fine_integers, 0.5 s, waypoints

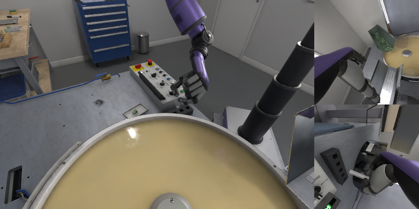R 414 -635 876, 55 -62 -55, 69 72 -11, 2, tips 29 61 195, 31 99 198, 12 79 110, -18 75 98, -39 73 89. L 651 -124 1489, 0 0 -100, -100 0 0, 168, tips 26 18 216, 37 -182 218, 7 -183 219, -22 -184 213, -49 -181 180. Camera 1017 -583 1379, -72 -18 -67, -26 97 1
41379,-63502,87620,7665,20762,-5562,172,2937,6085,19489,3110,9884,19780,1155,7870,10972,-1804,7489,9817,-3882,7313,8877,65122,-12414,148904,22211,-22211,1,16800,2627,1847,21621,3686,-18237,21831,704,-18296,21925,-2194,-18398,21275,-4913,-18075,18002

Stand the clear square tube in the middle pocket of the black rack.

40371,-63400,84366,6863,20479,-6055,0,2956,6699,19282,3231,9197,19474,1157,7874,10965,-1847,7538,9772,-3797,7307,8873,65195,-12380,148904,22219,-22214,-2,16800,2627,1847,21621,3686,-18237,21831,704,-18296,21925,-2194,-18398,21275,-4914,-18075,18002
